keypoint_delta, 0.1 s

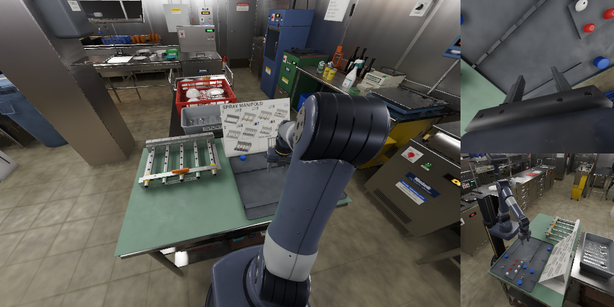R 212 547 457, -1 100 0, 99 1 -11, 56. Base. Camera 656, 0 69 72, 100 0 0

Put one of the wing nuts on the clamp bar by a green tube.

R564503497502501504501499497 B500500500
